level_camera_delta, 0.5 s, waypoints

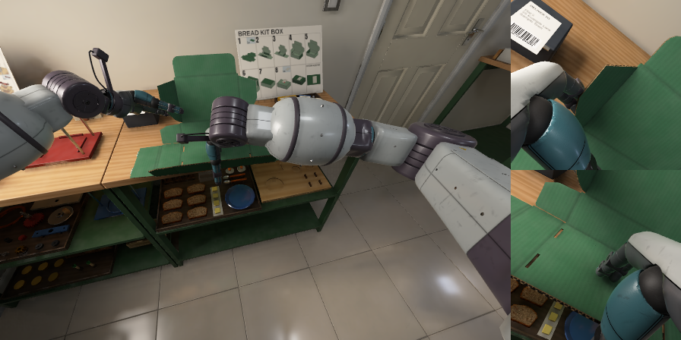R -127 444 448, -13 99 -3, -22 0 98, 119, tips 21 -14 152, 30 127 154, 6 132 154. L -271 333 586, 82 46 33, 52 -41 -75, 112, tips 21 8 153, 29 -125 154, 5 -124 155. Base. Camera 1318, 0 73 69, 100 0 0

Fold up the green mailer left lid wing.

R500508497496499500488t500500501i500501500m501488503 L499500454523525512498t500500500i501505502m500500500 B500500500
